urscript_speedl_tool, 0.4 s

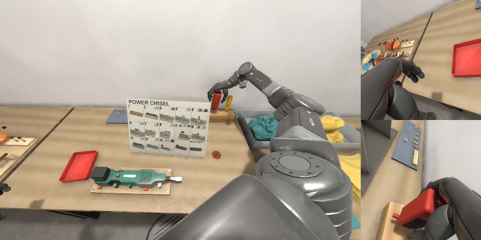R 223 460 618, -5 100 0, -95 -5 30, 57, tips 14 11 124, 21 83 126, 5 84 126, -12 81 121, -28 81 109. L -527 427 74, -7 99 8, 64 10 -76, 66, tips 15 -6 124, 24 -87 126, 6 -87 125, -10 -40 66, -22 -40 59. Base. Head -31 46. Camera 630, 0 72 70, 100 0 0

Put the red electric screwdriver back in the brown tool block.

speedl(in_tool([0.000, 0.000, -0.007, 0.00, 0.00, 0.00]), a=5) # right
rq_move(101) # right
set_thumb([0.002, 0.003, 0.001]) # right
set_index([0.000, -0.004, -0.001]) # right
set_middle([-0.002, -0.004, -0.001]) # right
set_ring([0.000, 0.003, 0.001]) # right
set_little([0.000, 0.000, 0.000]) # right
speedl(in_tool([0.000, 0.000, 0.000, 0.00, 0.00, 0.00]), a=5) # left
rq_move(79) # left
set_thumb([0.000, 0.000, 0.000]) # left
set_index([0.000, 0.000, 0.000]) # left
set_middle([0.000, 0.000, 0.000]) # left
set_ring([0.000, 0.000, 0.000]) # left
set_little([0.000, 0.000, 0.000]) # left
set_base([0.000, 0.000, 0.000])
set_head([0.00, 0.00])
